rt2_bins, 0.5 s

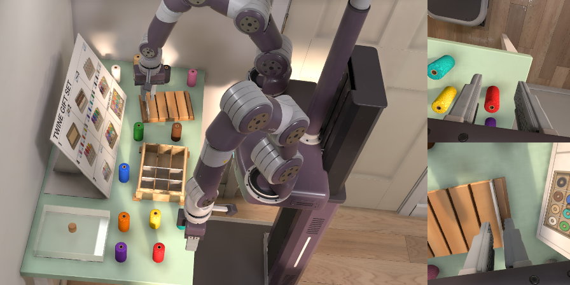R 423 -238 70, 1 0 -100, 97 22 1, 18. L 247 311 132, 0 0 -100, 0 100 0, 46. Base. Camera 335 1106 1522, -7 -63 -77, -99 -4 13

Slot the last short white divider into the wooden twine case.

0 128 128 109 128 128 128 207 128 128 128 128 128 128 131 128 128 128
